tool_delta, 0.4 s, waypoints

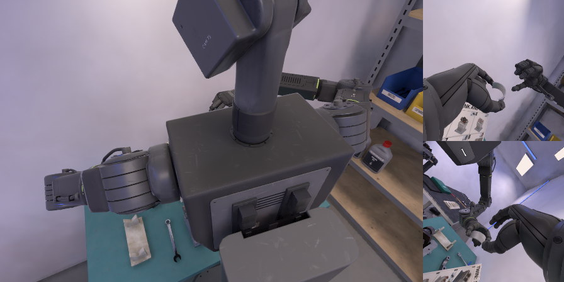R -2 521 620, -59 77 -24, -60 -61 -51, 39, tips 13 13 104, 20 65 105, 5 65 105, -8 34 56, -18 33 50. L -45 570 604, 91 -5 40, 40 33 -85, 25, tips 12 -12 104, 13 -62 105, 5 -38 52, -9 -36 47, -18 -35 43. Base. Camera 976, -3 72 70, 100 4 0

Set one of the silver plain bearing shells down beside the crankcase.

R500500500500500500501t500500500i500500500m500500500r500499500l501500500 L500500501500500500485t501487498i501512498m500500500r500500500l501501501 B501452573
